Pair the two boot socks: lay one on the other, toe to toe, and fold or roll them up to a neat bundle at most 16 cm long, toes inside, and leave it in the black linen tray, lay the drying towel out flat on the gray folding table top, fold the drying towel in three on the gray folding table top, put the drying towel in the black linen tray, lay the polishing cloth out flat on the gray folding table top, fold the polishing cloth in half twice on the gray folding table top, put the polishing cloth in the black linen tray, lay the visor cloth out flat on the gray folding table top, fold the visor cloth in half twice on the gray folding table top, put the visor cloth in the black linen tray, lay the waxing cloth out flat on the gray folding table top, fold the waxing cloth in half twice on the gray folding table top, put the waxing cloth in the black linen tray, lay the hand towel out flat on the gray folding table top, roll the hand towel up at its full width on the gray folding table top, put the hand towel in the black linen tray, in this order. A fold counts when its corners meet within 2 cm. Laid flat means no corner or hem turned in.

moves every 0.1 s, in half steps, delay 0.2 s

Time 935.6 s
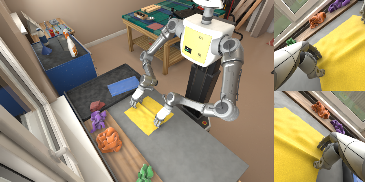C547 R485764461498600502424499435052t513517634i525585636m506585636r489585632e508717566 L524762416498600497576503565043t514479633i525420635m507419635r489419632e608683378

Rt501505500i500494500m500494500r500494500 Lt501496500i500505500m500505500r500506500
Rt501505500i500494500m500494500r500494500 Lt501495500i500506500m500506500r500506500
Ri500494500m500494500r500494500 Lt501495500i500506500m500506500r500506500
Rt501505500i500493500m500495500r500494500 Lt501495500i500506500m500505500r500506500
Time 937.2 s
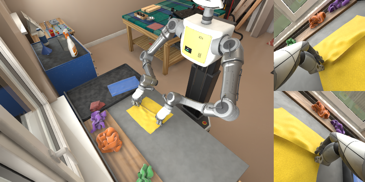C547 R485764461498600502424500435006t516533635i526554636m506558636r489557631e508717566 L525761416499600498576502565003t516465636i526447635m507445636r489447632e608683378

Rt501506499i499499500m500499499 L500506500t501490498i499502499m500501499
Rt501511497i499496498m500497498 Lt502485496i499504499m499504498
R500504503t502516496i498494498m500497498 L501506498t502482494i498506498m499505497
Rt502515496 Lt502482495
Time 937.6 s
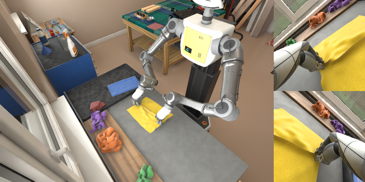C547 R485764461498600502424500435002t516535635i525552635m506554636r489552631e507717566 L525761416499600498576502565000t516463636i525449635m507448636r489448631e608683378

Rt502515496i499495498 Lt502483495
Rt502514496 Lt502483495
Rt501514496 Lt502483495
Rt501513496m500497499 Lt502483495
Rt501513496 Lt502483495
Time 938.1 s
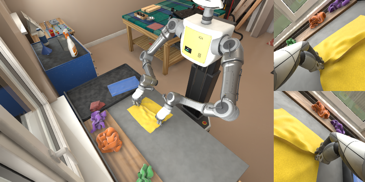C547 R485764461498600502424500435000t516538635i526552635m507554635r489551631e508717566 L525761416499600498576502565000t516462636i524448635m506449635r489448631e608683378

Rt502517494i497491496m500496498 Lt503479493i498509497m500505498
Rt503523492i496489495m499494497 Lt503473490i497511495m500506497
Rt503523492i496488495 Lt503473490i497512495
R502504501t503523492 Lt503473490
Rt502522492 Lt503474490
Rt502523492 Lt503474490
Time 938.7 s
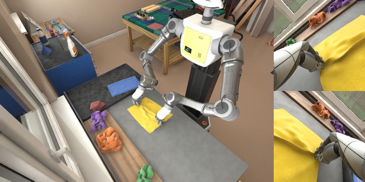C547 R485764461498600502424500435000t517539635i525553635m506553635r489551631e508717566 L525761416499600498576502565000t516462636i525448635m507448636r489448631e608683378

Rt503523492 Lt503474490
Rt503523492 Lt503474490
R502498501t503523492 L501498498t503474490
R502488504t503523492 L501488498t503474490
R502474504t503523491 L500472497t503474490
R504460505t503523491m500494497 L498456499t503474490
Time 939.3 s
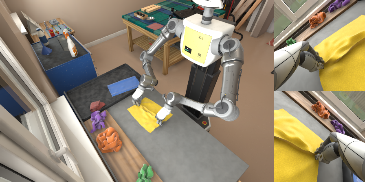C547 R485764461498600502424500435000t517539635i525553635m506552635r489551631e508717566 L525761416499600498576502565000t517461636i526449635m507449636r489448631e608683377

R505454503t503523491 L498452499t503474490
R503454502t503523491 L496456499501502498500t503474490e491468489
R499454502501502498500t503523491 L492456494t503474490
R494454501t503523491 L491456492t503474490
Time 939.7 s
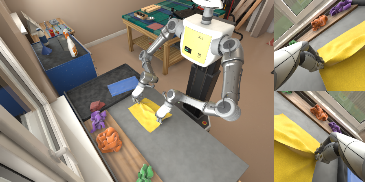C547 R485756462498600502424500435000t517540635i525553635m506552635r489551631e506716567 L524753415499600498576502565000t517461636i526449635m507449636r489448631e608679376

R494454498t503523491 L491454492500502500500t503474490
R492452494500502500500t503523491e477482484 L490452493t503474490
R490454493t503523491 L487454491500502500500t503474490
R487456491500502500500t503523491 L485456490500502500500t503474490e491464492
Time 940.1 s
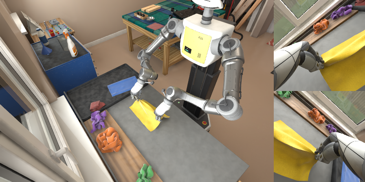C547 R484746461499600502423500436000t517540635i525553635m507552635r489551631e503713565 L522744413499600498577502564000t517461636i526449635m507449636r489448631e608673373

R485460490500502500500t503523491 L483458486500502500500t503474490
R484464489500504500500t503523491 L483462483500502500500t503474490
R485468487t503523491 L480468484500504500500t503474490
R482470487502502501500t503523491 L477472484t503474490
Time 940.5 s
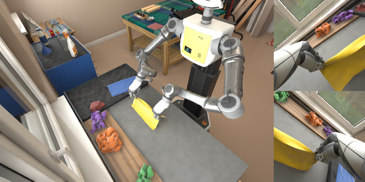C547 R481738459499600502422500437000t517540635i525553635m507552635r489551631e499710562 L518735410499600498578502563000t517461636i526449635m507449636r489448631e606666371

R480474486500502500500t503523491 L474474482500502500500t503474490
R477476484500504500500t503523491 L470476479500502500500t503474490
R472478481t503523491 L467476477499502502500t503474490e483476500
R470480479499502502500t503523491 L464478478499504502500t503474490
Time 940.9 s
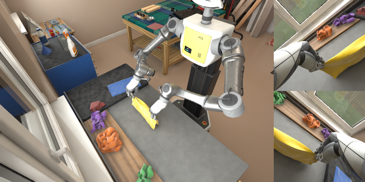C547 R477732456499600502421501439000t517540635i525553635m507552635r489551631e496707557 L513729406500600498579501561000t517461636i526449635m507449636r489448631e605661370

R474484482499502502500t503523491 L470484479t503474490
R480488486t503523491 L477488484t503474490
R489492492500502500500t503523491 L488492489t503474490
Rt503523491 Lt503474490
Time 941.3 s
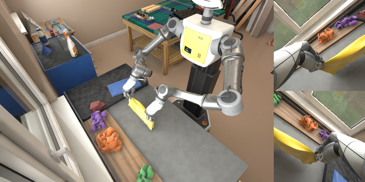C547 R471729451499600502420501440000t517540635i525553635m507552635r489551631e493704552 L506726401499600498580502560000t517461636i526449635m507449636r489448631e602657370

Rt503523491 Lt503474490
Rt503523491 Lt503474490
Rt503523491 Lt503474490
Rt503523491 Lt503474490
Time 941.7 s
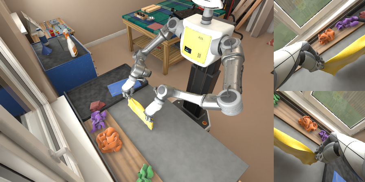C547 R470728450499600502419501441000t517540635i525553635m507552635r489551631e493703550 L505725400499600498580502560000t517461636i526449635m507449636r489448631e602656370

Rt503523491 Lt503474490
Rt503523491 Lt503474490
Rt503523491 Lt503474490
Rt503523491 Lt503474490
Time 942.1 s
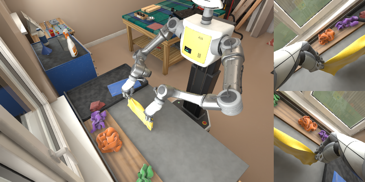C547 R470728450499600502419501441000t517540635i525553635m507552635r489551631e493703550 L505725400499600498580502560000t517461636i526449635m507449636r489448631e602656370

Rt503523491 Lt503474490
Rt503523491 Lt503474490
Rt503523491 Lt503474490
Rt503523491 Lt503474490
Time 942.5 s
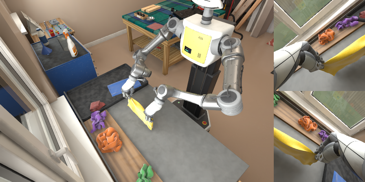C547 R470728450499600502419501441000t517540635i525553635m507552635r489551631e493703551 L505725400499600498580502560000t517461636i526449635m507449636r489448631e602656370

Rt503523491 Lt503474490
Rt503523491 Lt503474490
Rt503523491 Lt503474490
Rt503523491 Lt503474490
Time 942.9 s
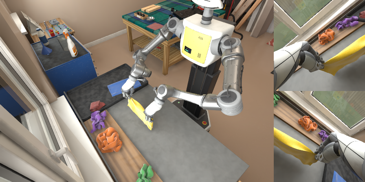C547 R470728450499600502419501441000t517540635i525553635m507552635r489551631e493703551 L505725400499600498580502560000t517461636i526449635m507449636r489448631e602656370

Rt503523491 Lt503474490
Rt503523491 Lt503474490
R503502502t503523491 L502500504t503474490
R505510503499500502500t503523491 L505508506499500502500t503474490
R510518507498500503500t503523491 L510518507498500503500t503474490
R514524512497500505500t503523491e509512518 L515524510498500503500t503474490
R517524514495500507500t503523491 L518526513497500505500t503474490
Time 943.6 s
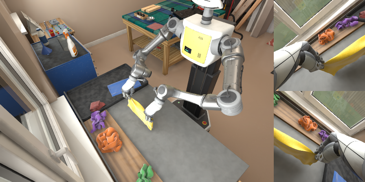C547 R470729451498600502419500441000t517540635i525553635m507552635r489551631e493704551 L505726401498600498580503560000t517461636i526449635m507449636r489448631e602657371

R520520516495500507500t503523491 L521522515495500507500t503474490
R526516518495500504500t503523491 L526518518495500507500t503474490
R530512521497500505500t503523491 L530514521495500507500t503474490e512518501
R531512522495500507500t503523491 L533514523495500507500t503474490
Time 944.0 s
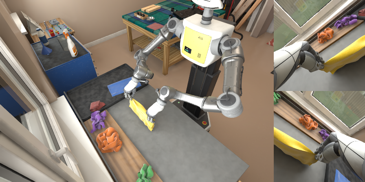C547 R473734453494600499419495441000t517540635i525553635m507552635r489551631e496707556 L508731403495600495580507559000t517461636i526449635m507449636r489448631e604662371

R533512523495500507500t503523491 L533510523495500507500t503474490
R533510523497500505500t503523491 L534510524497500505500t503474490
R533510526497500505500t503523491 L534512524497500505500t503474490
R532512525495500507500t503523491 L534514524497500505500t503474490
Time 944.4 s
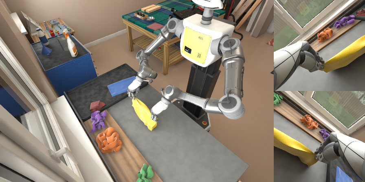C547 R479737457490599496420490441000t517540635i525553635m507552635r489551631e500712561 L515734407490599492580513559000t517461636i526449635m507449636r489448631e608667371

R530514523495500507500t503523491 L532514525495500507500t503474490e511520505
R528516522495500507500t503523491 L528514522495500507500t503474490
R530518521495500507500t503523491e518512527 L528516519495500507500t503474490
R528520519495500507500t503523491 L526518518494500508500t503474490
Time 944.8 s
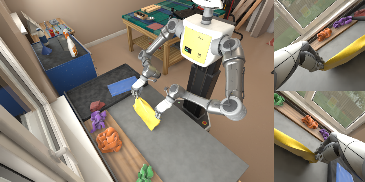C547 R485740462486599493420484442000t517540635i525553635m507552635r489551631e505715568 L521737412486598489579518559000t517461636i526449635m507449636r489448631e611672372

R525522517494498508500t503523491 L525520517493500507500t503474490
R525522517494500508500t503523491 L525524517494500508500t503474490
R526524518494500508500t503523491 L526526518494500508500t503474490
R526526518494500508500t503523491 L526528518494500508500t503474490
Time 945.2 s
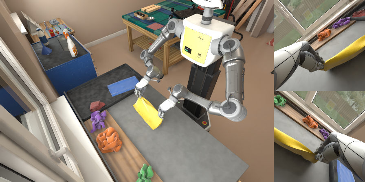C547 R490744466481597489421478442000t517540635i525553635m507552635r489551631e510718574 L526741416481597485578525558000t517461636i526449635m507449636r489448631e614678373

R523528519494500508500t503523491 L525528517494500508500t503474490e509528511
R523526519494500508500t503523491 L525528517494500508500t503474490
R525526517493500507500t503523491 L523526519494500508500t503474490
R525526517494500508500t503523491 L523526519494500508500t503474490
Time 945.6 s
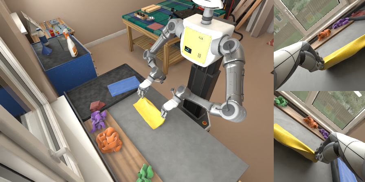C547 R495750469475596485423471443000t517540635i525553635m507552635r489551631e517721579 L532747419475595481576531557000t517461636i526449635m507449636r489448631e617685376

R525524520494500508500t503523491 L525526517494500508500t503474490
R523522519494500508500t503523491e522502525 L527526517494500508500t503474490
R523524519494500508500t503523491 L526524518494500508500t503474490
R525526517494500508500t503523491 L525522520494500508500t503474490e507524515
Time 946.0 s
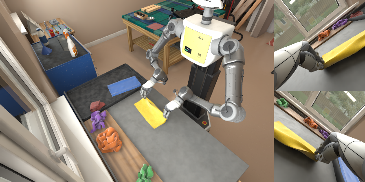C547 R500755473469593481425464445000t517540635i525553635m507552635r489551631e523724585 L536752423469592477574538555000t517461636i526449635m507449636r489448631e620692379

R526526518493500507500t503523491 L525522520494500508500t503474490
R525522517493500507500t503523491 L523520516493500507500t503474490
R520516514495498507500t503523491 L519516515495500507500t503474490
R514512508t503523491 L512510511t503474490
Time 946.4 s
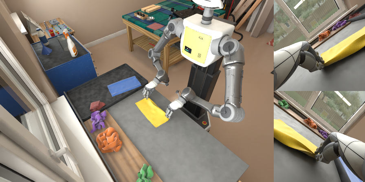C547 R504760476464590477427457447000t517540635i525553635m507552635r489551631e529724590 L541757427464589473571545553000t517461636i526449635m507449636r489448631e622697383

R507506505499500502500t503523491 L507506505499500502500t503474490
Rt503523491 Lt503474490
Rt503523491 Lt503474490
Rt503523491 Lt503474490
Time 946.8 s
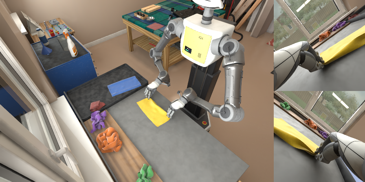C547 R507763478461589474429454447000t517540635i525553635m507552635r489551631e532725593 L544760429461587471570549552000t517461636i526449635m507449636r489448631e624701385

R503498502t502521492i497489495m500496498r500501500 L502498501t503476491i496509496m499505497r500499500
R504496505t501509496i499502500m500505500r499510501 L506496502t501489495i499498499m500495499r500491501
R507496507t498493499i500515501m500516501r500518501 L509494504t499506498i500484501m500482500r500478502
R512494511t497484500i500521500m499520501r500522501 L514492508t498515499i501476501m500478500r500477500
R517488517t497481501i499519500m499516500r500513499 L520488509t497519500i499480500m500482500e504498498
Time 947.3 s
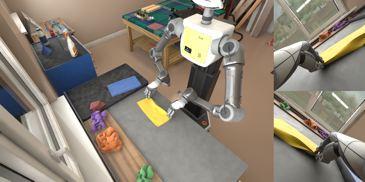C547 R507763479461589474429454448000t517541634i526556636m507556635r489557632e532725593 L545760429461587471570549552000t517459635i525446636m506446635r489443632e624701385

R521482522501500498500t498489500i499512499m500511499r500509499 L525486513501500498500t498512500i499488499m500490500
R522478525503500495500m500505500e500492517 L529480511503500495500t499503500i499496499
R518472530506500492500i500501500 L534472504506500492500i500499500r500499500
R507462532508500489500 L533462494508500489500
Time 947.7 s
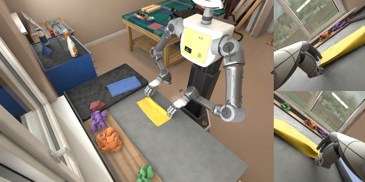C547 R511760482462589475428455447035t514524634i525576635m506575635r489575631e534724596 L549757431462588471571548552035t514476634i525424635m507425635r489423631e626700385

R493452531509500487500 L529450483509500487500e520454468
R482446526511500488500 L522446476509500487500
R476452520510500490500e461478504 L512452472508500489500
R479464512506500492500 L504466476506500492500
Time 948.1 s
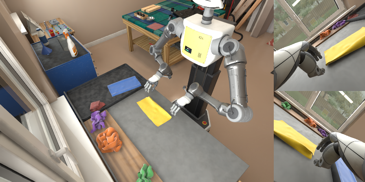C547 R511752489470593480425464445036t514524634i525577636m506577636r489577631e532721601 L555749429469592477574538555035t514475634i525423635m507424635r489423631e630695380

R488480506 L501480488
hold
hold
hold
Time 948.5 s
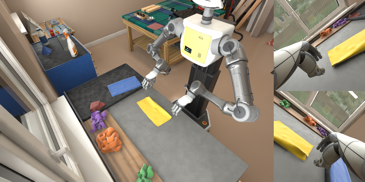C547 R508746491474595484423470443036t514524634i525577636m506577636r489577631e526717601 L556743425474595480576532556035t514475634i525423635m507424635r489423631e633686375

R492494509500500497500 L489500512t500497500i500502500m500503500r500503500
R477486518497498493500 L476498524500500497500t501495500i500505500m500505500r500505500e462514510
R459478527494498488500 L461498539502502494500t500499500i500501500m499500500
R447472534491496484500 L450500551503502495500t501490498i499505499m500502499e431526522
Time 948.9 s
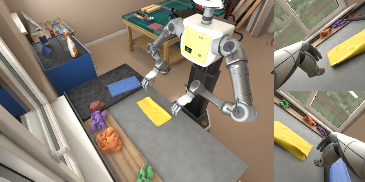C547 R507745492476596483423471443036t514524634i525577636m506577636r489577631e525717602 L555743427474595480576532556033t515474634i525424635m507425635r489424631e632687376

R444468534490496483500 L447500556503502495500t500499500i500501500m500501500
R444466532490496483500e455418551 L445496554503502495500t500496499i500503500
R445468527491496484500 L447496556505504493500t501489497i500507498m500504499
R443470526493496483500 L451500556505504493500t499500500i500501500m500501500e430520537
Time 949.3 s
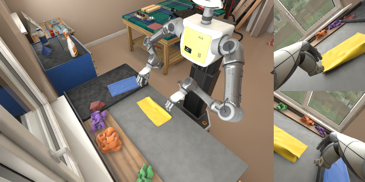C547 R496740498487597477421476443036t514524634i525577636m506577636r489577631e518704612 L544743437478596483578528556024t516468633i524428635m506428635r489428631e619693380

R442470520489496480500 L449500559503502495500t499505502i500498501
R438466515488496479500 L446500560503502495500m500498501e431518547
R432464511486498478500 L444504566503502495500t499504501
R423462505483498476500 L445512569505502496500e433516558
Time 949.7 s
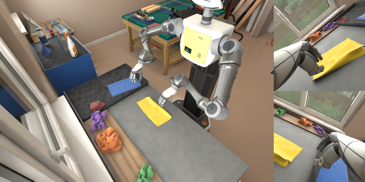C547 R484734502502596471421484442036t514524634i525577636m506577636r489577631e510687621 L532743449482597486580522555023t515468634i525429635m506429635r489428631e604698389

R418464502483498476500 L444518570505502496500
R418464499483498476500 L443518568503504495500
R429468497483498476500 L450520561503504495500e451508556
R443472497483498476500 L459522552505502496500
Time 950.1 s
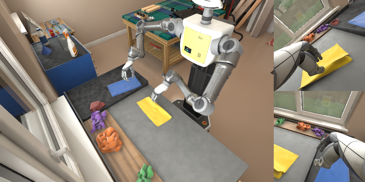C547 R468726503520590461420492441036t514524634i525577636m506577636r489577631e502669623 L520747463486598489582517555026t515470634i525429636m506428635r489428631e589702401

R464482499486500478500 L473522535505502496500
R481488499490500483500 L483520520504502498500
R493494500494500491500 L490520510503502500500
R500496500 L494522505
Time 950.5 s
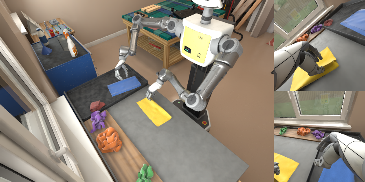C547 R458721502535580451419500441036t514524634i525577636m506577636r489577631e495655619 L511752473490599492584512554026t515470634i525429636m506428635r489428631e581704411

L498526503501500498500e497504505
L499524502
L500520500
L500516500
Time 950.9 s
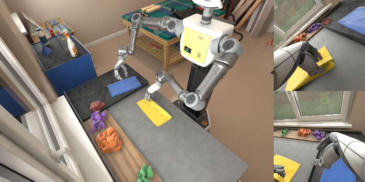C547 R457720502538578450420500441036t514524634i525577636m506577636r489577631e493652618 L509757474492599493584511553026t515470634i525429636m506428635r489428631e580705414

L501508498502500501500
hold
hold
hold
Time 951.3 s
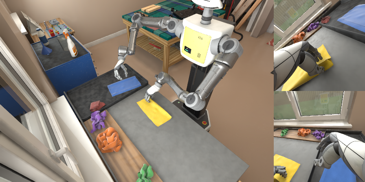C547 R457720502537578450420501441036t514524634i525577636m506577636r489577631e493652618 L509760474491599493584511554026t515470634i525429636m506428635r489428631e581706414

hold
R504498498
L504498498
R506498499
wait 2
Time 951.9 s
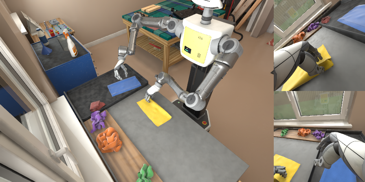C547 R457720501537578450420501441036t514524634i525577636m506577636r489577631e493652618 L509760474491599494584511554026t515470634i525429636m506428635r489428631e581706414

hold
L503500500
L503502500
hold
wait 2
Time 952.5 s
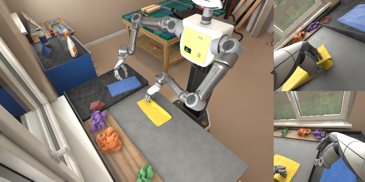C547 R457720502537578450420501441036t514524634i525577636m506577636r489577631e493652619 L509760474491599494584511554026t515470634i525429636m506428635r489428631e581707414

Lt501496500i500504500m500503500r500504500
Lt501494500i500506500m500505500r500505500
Li500506500m500505500r500505500
Lt501495500i500506500m500505500r500505500
Lt501496500i500506500m500505500r500505500
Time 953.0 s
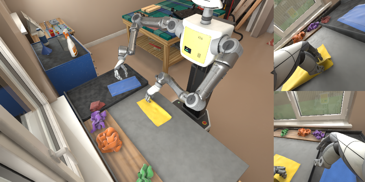C547 R457720501537578450420501441036t514524634i525577636m506577636r489577631e493652619 L509761474491599494584511554017t516466634i525433636m506432635r489432631e581707414

Lt501496500i500506500m500505500r500505500
Lt501496500i500507500m500505500r500505500
Lt501496500i500507500m500505500r500505500
Lt501496500i500507499m500505500r500506500
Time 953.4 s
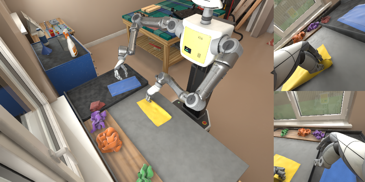C547 R457720501537578450420501441036t514524634i525577636m506577636r489577631e493652619 L509761474491599494584511554006t517461634i525440636m506438635r489438632e581707414

Lt501496500i500506498m500505500r500506500
Lt501495500m500506500r500506500
Lt500498499m500507499r500505500
Lt501494498i499503499m500503498
